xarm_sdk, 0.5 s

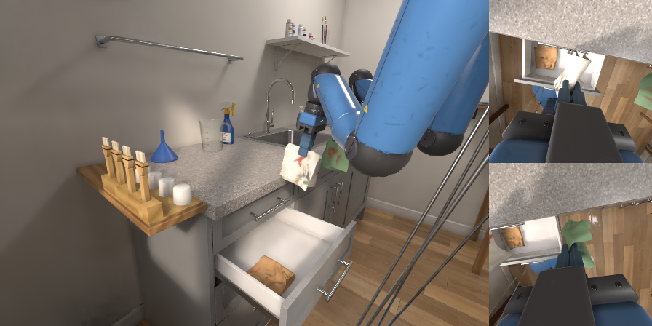R 412 -350 1018, 23 1 -97, 2 -100 0, 6. L 411 -89 1015, 19 1 -98, 2 -100 -1, 9. Base. Camera 78 554 1199, 64 -70 -31, -73 -68 1
right.set_servo_cartesian([411.6, -350.4, 1017.6, -179.8, -13.5, 1.2])
right.set_gripper_position(56)
left.set_servo_cartesian([411.3, -88.6, 1014.6, -179.6, -10.8, 0.8])
left.set_gripper_position(79)
base.move(0.0, 0.0, 0.0)

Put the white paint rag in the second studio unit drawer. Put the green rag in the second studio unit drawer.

right.set_servo_cartesian([401.6, -360.2, 1007.5, -179.7, -12.5, 1.2])
right.set_gripper_position(40)
left.set_servo_cartesian([401.6, -102.1, 1006.0, -179.6, -9.3, 0.8])
left.set_gripper_position(38)
base.move(0.0, 0.1, 0.0)
